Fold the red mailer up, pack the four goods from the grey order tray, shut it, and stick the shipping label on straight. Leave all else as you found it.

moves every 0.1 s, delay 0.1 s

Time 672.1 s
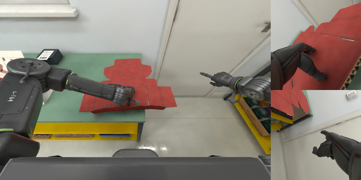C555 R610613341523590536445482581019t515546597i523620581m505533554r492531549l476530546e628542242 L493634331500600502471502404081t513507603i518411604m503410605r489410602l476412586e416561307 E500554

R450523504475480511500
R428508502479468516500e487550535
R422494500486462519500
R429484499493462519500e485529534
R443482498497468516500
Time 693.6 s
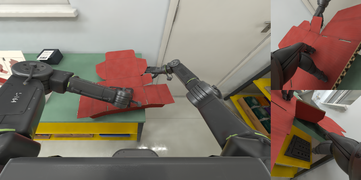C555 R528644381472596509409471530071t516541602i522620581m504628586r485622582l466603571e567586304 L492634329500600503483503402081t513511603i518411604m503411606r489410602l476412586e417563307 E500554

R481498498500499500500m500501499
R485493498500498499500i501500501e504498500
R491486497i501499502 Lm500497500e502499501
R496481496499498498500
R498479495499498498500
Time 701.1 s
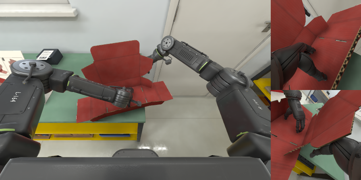C555 R517612364498600500400498500080t513525605i522621582m504629586r485622582l466603571e581570305 L492634329500600503482503402081t513508603i518411604m504411605r489410602l476412586e417562306 E500554

hold
hold
hold
hold
hold
hold
Lm499514502
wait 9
Lm500513502
hold
hold
R499499497500500499500
R499498494500499498500
R500497490500499497500
R500495487500498497500i501502497
R500494486500498496500i501504494 Lm499513502
R500494485501498495500e508490499
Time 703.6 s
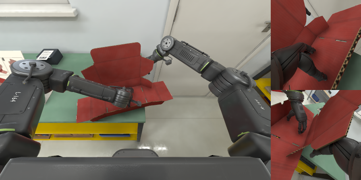C555 R517611361501600499400501499080t513525605i522621581m504629586r485622582l466603571e582570304 L492634329500600503482503402081t513508603i518411604m504411605r489410602l476412586e417562306 E500554

R499495485501498495500i501502496
R499496484500498495500i501499501e507487500
R498496484500498495500i501495506 Lm499512502
R498496484500499494500i500493509
R498497484500499494500
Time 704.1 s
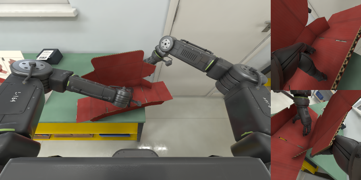C555 R517609355508600500400508497080t513525605i523621580m504629586r485622582l466603571e585565304 L492633329500600503482503402081t513508603i518411604m503411605r489410602l476412586e417562306 E500554

R499499484500499494500t502500500i500495506 Lm499512503
R500501484500500493500i502496505
R500502485500500493500i505497503e503490500 Lt501499500
R500503487500501493500i508499501
R501504490i511501498e501488501
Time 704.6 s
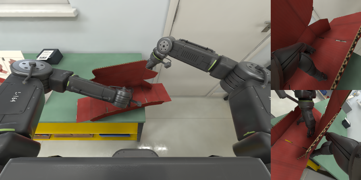C555 R517609350517599500401517497080t513524605i519619584m504629586r485622582l466603571e587562304 L492633329500600504482504402081t514508603i518411604m503410605r489410602l476412586e417562307 E500554

R501504493500500496500i512502496
R500503496
hold
hold
Lt500499500m500511502
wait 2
L497508497
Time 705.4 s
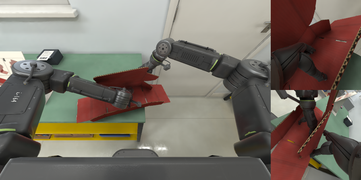C555 R518610348520598500402520499080t513524605i523621580m504629586r485622582l466603571e588560303 L492634329500600504482504402081t514508603i518411604m503411605r489410602l476412586e417563307 E500554

L497505497
L497502497
L497499498t499501501m499511503
Rt501500500i497499502l502501500 L497497498t499503501
Rt501500500i490498504 L497494498t499503500m499501501
Ri488496506 L496494497m499498500
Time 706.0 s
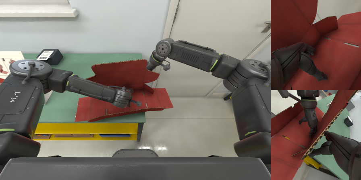C555 R518610347520598500402520498080t514524605i528622579m504629586r485622582l466603571e589560303 L492633328500600501482501402080t513508603i518411604m503420607r489410602l476412586e417562306 E500554

Ri489494506 L495494497t500501500m500492499
Ri499499501 L495496497m501491498
Ri505502498 L496498498m501492498
Ri508503496 L497499498
hold
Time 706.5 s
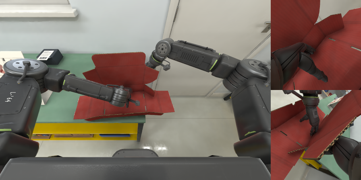C555 R518610347521598500402521498080t515524605i517618584m504629586r485622582l468604571e588560303 L490632327500600500483500402081t513511603i518411604m503412606r490410602l476412586e415561305 E500554

hold
Ri502501499
Ri503501499
R500500499i504500501
R500502502500501502500
R499506506500502504500
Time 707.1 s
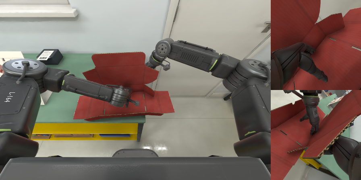C555 R518611347521598500402521498080t515524605i523621581m504629586r485622582l468604571e588560303 L490632327500600500483500402081t513510603i518411604m504411606r490410602l476412586e414561305 E500554

R499511512500503508500
R498515516501504511500i500502497 Lm499499499
R498517519501505513500i498503496
R497519520501505513500i498502497
R496520520501505512500
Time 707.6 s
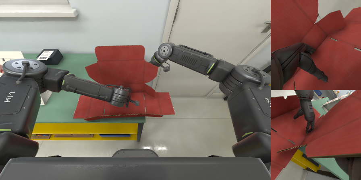C555 R517616353507600499400507503080t515524605i524621581m504629586r485622582l468604571e588565302 L490632327500600500483500402081t513511603i518411604m503410605r490410602l476412586e414561305 E500554

R495522519501504509500 Lm500500501
R494522517501503507500
R494522516501503506500
R493523514502503505500
R492524512502502505500
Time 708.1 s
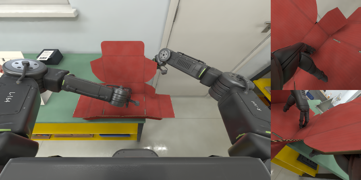C555 R514625361495600499401495509080t515524605i523620582m504629586r485622582l468604571e583573302 L490632327500600500483500402081t513511603i518411604m503410606r490410602l476412586e414561305 E500554

R492521509
R493517506501500503500
R496510503
hold
hold
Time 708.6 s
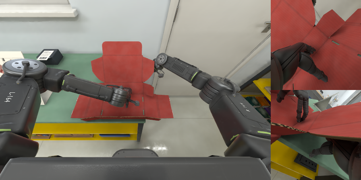C555 R511633365490599500401490510080t515524605i523620582m504629586r485622582l468604571e577579303 L490632327500600500483500402081t513510603i518411604m503410606r490410602l476412586e414561305 E500554

R500500499
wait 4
R500498498
hold
Ri500502497
hold
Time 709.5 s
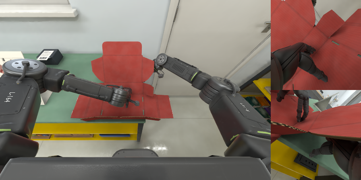C555 R511633365490599501401490510080t515524605i523620582m504629586r485622582l468604571e577579303 L490632327500600500483500402081t513510603i518411604m503410606r490410602l476412586e414561305 E500554

hold
L500499498t500496501i500504501m501505499r500504500l500503502
L499499496i500505501r500505500
L499499493t500496501i500505501m500504500r500505500l500503502
L499499492t500493500i500506500m500506500r500505500l500504502
L499499491i500505500m500506500r500505500l500504502
L499499490i500504500m500505500r500505500
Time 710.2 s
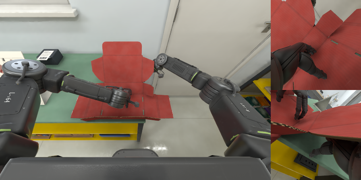C555 R511633365490599501401490510080t515524605i523620582m504629586r485622582l468604571e577579303 L489631325500600500483500402073t513503605i518419606m503417605r490417602l476417588e414561305 E500554

L499498490500501500500t499495500i500505500m500505500r500505500l500503501e500496501
Re500498502 L498498490t499494500m500505500r500505500l500503501e502492502
L498498490t500493500i500504500m500505500r500505500
L498499490t500494500i500504500m500505500r500505500l500505502e503492502
L498500491t500494500i500504500m500505500r500505500l500510502
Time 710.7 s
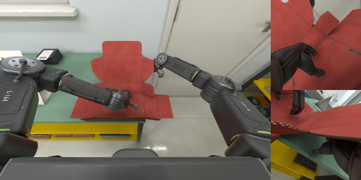C555 R511632365490599501401490510080t515524605i523620582m504629586r485622582l468604571e578578303 L489630321500600500482500402057t513495604i517425605m503425605r490425602l477421590e414558305 E500554

L498500490t500495500i500505500m500505500r500505500
L497499490t500495500i500505500m500505500r500505500
L497499490t500495500i500505500m500505500r500505500l500504500
L498499490i500505500m500505500r500505500l500504500
L499499490t500496500i500505500m500505500r500505500e501498501
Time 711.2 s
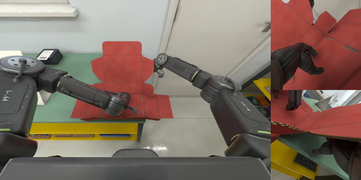C555 R511632365490599501401490510080t515524605i523620582m504629586r485622582l468604571e578578303 L488630317500600500482500402042t513488604i517432605m504433605r490432602l477432592e414558305 E500554

L499499490t500496500i500505500m500505500r500505500l500503500
L499498490t500496500i500505500m500505500r500505500l500504500e504492503
L499498492t500496500i500505500m500505500r500505500
L499499493t500496500i500505500m500505500r500505500l500504500e506491503
Lt500496500i500505500m500505500r500505500l500504500
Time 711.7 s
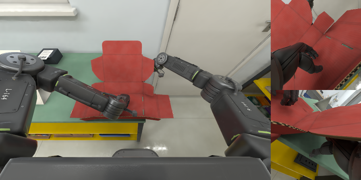C555 R511632365490599501401490510080t515524605i523621582m504629586r485622582l468604571e578577303 L487629314500600500482500402029t513482604i517440605m504440605r490440602l477438592e415555306 E500554

Lt500496500i500506500m500505500r500505500l500504500
Lt500496500i500506500m500505500r500505500l500505500
Lt500496500i500506500m500505500r500505500l500505500
Lt500496500i500506500m500505500r500505500l500506500
Lt500496500i500506500m500505500r500505500l500506500
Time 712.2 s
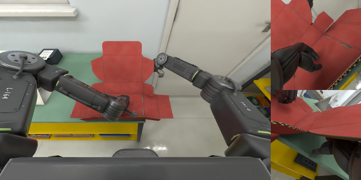C555 R511632365490599501401490510080t515524605i523621581m504629586r485622582l468604571e578577303 L487630313500600500482500402016t513477604i517448606m504448605r490447602l476445592e416555306 E500554

Lt500496500i500506500m500505500r500505500l500506500
Lt500496500i500506500m500505500r500505500l500506500
Lt500495500i500506500m500505500r500505500l501506500
Lt500495500m500505500r500505500l501505500
L500500499501501500500t500495500
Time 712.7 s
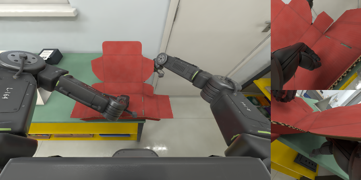C555 R511632365490599501401490510080t515524605i523621581m504629586r485622582l468604571e578577303 L487630313500600500482500402002t513471605i517457606m504455605r490455602l477454592e416555306 E500554

L500500498501502500500t500495500
L499501496500504500500t500494500
L498502493500506500500t500494498i500502499m500502499
L498502491500508500500t502483493i499508497m500505498
L498503491500508500500t503480491i499510496m500505497
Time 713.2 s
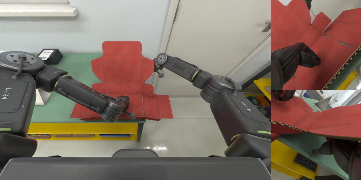C555 R511632365490599501401490510080t515524605i523621581m504629586r485622582l468604571e578577303 L487630312500600500477500403000t512467605i517459605m504459605r490457602l477456592e415555306 E500554

L499505492500508500500t506465478i498519490m501509495
Ri500501499 L499507495t507466478i498519489m501509495
L500508497t507468480i498518490
L500508499t506475484i498516491m502508495
L500508500t507472481i498517490m502509494e502503501
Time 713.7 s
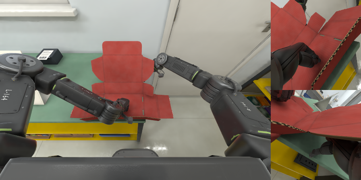C555 R511632365490599501401490510080t515524605i523622580m504629586r485622582l468604571e578577303 L486633310500600500469500405000t511458602i518461604m503459605r490458602l477456592e413556305 E500554

Ri500499500 L500507500
L500508499m499509495
Ri500499501
Lt507473481i498516491
hold
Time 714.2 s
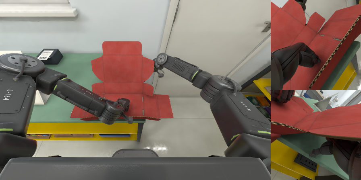C555 R511632365490599501401490510080t515524605i523621580m504629586r485622582l468604571e577578304 L487634311500600501469501405000t512458602i517463604m505459604r490458602l477456592e413556306 E500554

hold
R501499497
R503498495
R505497491
R507496488500500499500
R508495486
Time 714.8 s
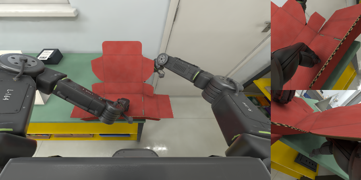C555 R512632364490599501401490510080t515524605i523621581m504629586r485622582l468604571e579577303 L487634311500600501469501405000t512458602i518463604m505459604r490458602l477456592e414556306 E500554

R507495485500499499500
R506495484500499499500
R504495484499499498500
R502494484499499498500
R501493485500499498500
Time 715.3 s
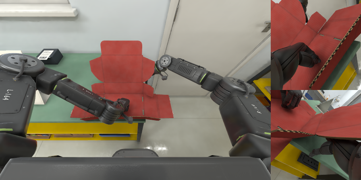C555 R515630358492600501401492509080t515524605i523621581m504629586r485622582l468604571e586576300 L487634311500600501469501405000t512458602i518463604m505459604r490458602l477456592e413556306 E500554

R500492485500499498500
R501493485500499498500
R501493485500498497500
R501494484499498497500
R500494484499498497500
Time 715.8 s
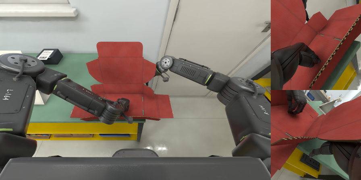C555 R515627352495600501400495507080t515524605i523621581m504629586r485622582l468604571e591574298 L487634311500600501469501405000t512458602i518463604m505459604r490458602l477456592e413556306 E500554

R500493485499498496500e505491500
R500493485500497496500
R500493484500498495500
R500494484500498494500
R500494484500498493500
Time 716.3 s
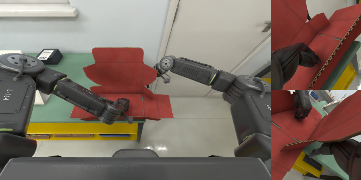C555 R516625345501600500400501504080t515524605i523621581m504629586r485622582l468604571e593571298 L487633311500600501469501405000t512458602i518463604m505459604r490458602l477456592e413556306 E500554

R500495484500499493500
R499494483499500493500
R499494483499500492500i502499500
R499495483499500491500i505499500
R499495485500500491500i509500499
